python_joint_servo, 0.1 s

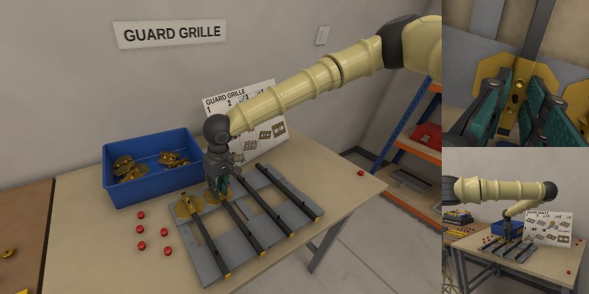R joints 78 81 74 114 76 65 74, 554 -504 45, 0 0 -100, 61 79 0, 20. Torso joints 749. Base. Camera 374 -73 555, 30 -75 -58, -92 -38 1
arm.servo_j([1.369, 1.412, 1.286, 1.983, 1.331, 1.143, 1.288])
arm.gripper.move(0.020)
torso.move(0.749)
base.move(0.000, 0.000, 0.000)

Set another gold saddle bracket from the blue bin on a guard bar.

arm.servo_j([1.367, 1.413, 1.282, 1.981, 1.330, 1.137, 1.262])
arm.gripper.move(0.000)
